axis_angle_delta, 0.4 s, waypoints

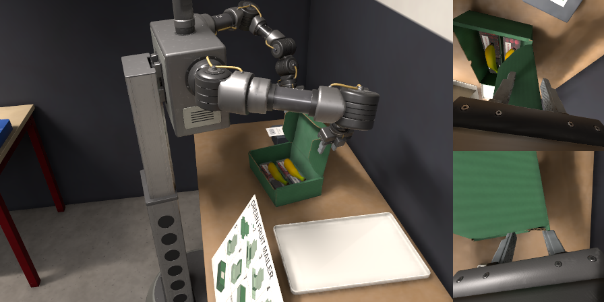R 510 -136 998, -3 42 -91, 100 6 0, 46. L 498 143 997, 0 -43 -90, 100 1 0, 46. Base. Camera -151 -1258 1835, 20 81 -55, 96 -27 -5

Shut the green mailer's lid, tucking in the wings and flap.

right position: -1.9 0.5 -2.0; rotation: -0.93 -0.29 -0.23 7.4; gripper: 4.6
left position: -1.9 -1.0 -2.0; rotation: 0.96 -0.19 0.20 7.9; gripper: 4.6
base: 0.0 0.0 0.0
